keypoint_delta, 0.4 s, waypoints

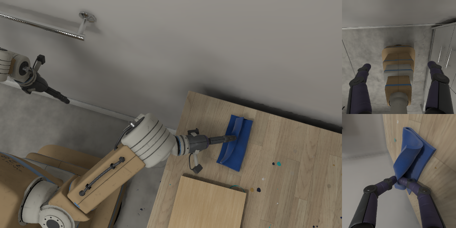R 184 954 202, 94 30 18, -32 94 11, 1, tips 0 -11 146, 0 6 144. L -421 1007 365, 0 100 0, 96 0 -29, 126, tips 0 75 146, 0 -74 147. Camera 1905, 0 96 28, 100 0 0

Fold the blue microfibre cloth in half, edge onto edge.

R497494500502500500498509502t500495499i500508501 L500500500500500500500500500
